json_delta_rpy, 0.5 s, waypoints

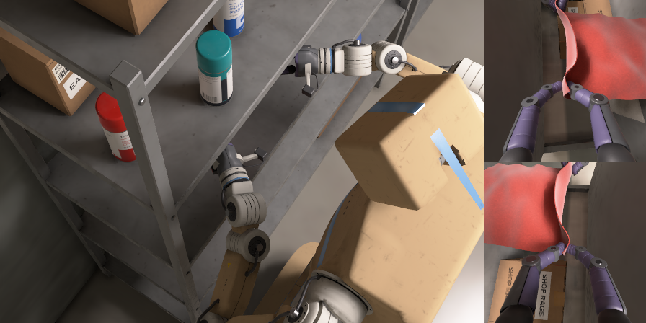R 464 -193 1209, 82 56 -7, 6 4 100, 0, tips 0 -7 147, 0 5 146. L 466 -26 1207, 81 -59 -7, -6 4 -100, 0, tips 0 6 147, 0 -10 148. Camera 8 523 2578, 23 -34 -91, -83 -56 0

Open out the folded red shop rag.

{"right": {"position": {"x": 24.3, "y": -0.1, "z": -4.7}, "rotation": {"roll": -0.2, "pitch": 0.1, "yaw": -1.2}, "thumb": {"thumb_x": 0.0, "thumb_y": 29.3, "thumb_z": -18.2}, "index": {"index_x": 0.0, "index_y": -37.7, "index_z": -26.0}}, "left": {"position": {"x": 23.4, "y": 0.2, "z": -4.6}, "rotation": {"roll": 0.5, "pitch": -0.1, "yaw": 2.0}, "thumb": {"thumb_x": 0.0, "thumb_y": -28.4, "thumb_z": -18.0}, "index": {"index_x": 0.0, "index_y": 41.0, "index_z": -28.0}}}
